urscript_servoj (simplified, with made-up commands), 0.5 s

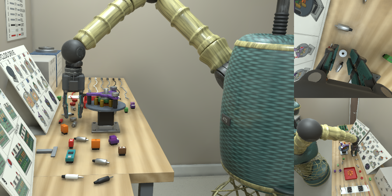R joints 142 32 25 110 -53 -54 -54, 704 -258 38, 1 0 -100, -100 -6 -1, 36. Torso joints 451. Camera 668 894 375, -21 -95 -23, -98 20 5
servoj([2.4824, 0.5672, 0.4278, 1.9136, -0.9194, -0.9426, -0.9418])
rq_move(173)
set_torso([0.451])

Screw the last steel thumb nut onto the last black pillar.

servoj([2.4611, 0.5606, 0.4182, 1.9183, -0.9331, -0.9128, -0.9356])
